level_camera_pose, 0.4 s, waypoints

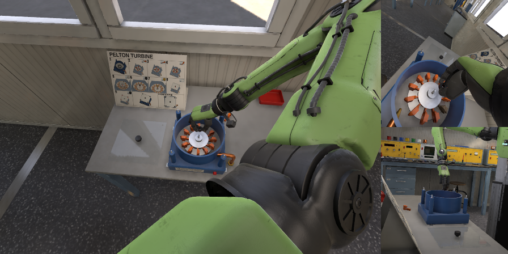R 39 576 364, 0 100 0, -98 0 22, 12, tips 15 32 124, 25 58 126, 6 61 125, -11 43 56. Base. Head -37 57. Camera 766, 0 84 54, 100 0 0
R510644341500600500402500522012t500500500i500500500m500500500r500500500 B500500500 E500500

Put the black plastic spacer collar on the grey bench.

R516641345515596522416501554000t503513496i497491496m500494497
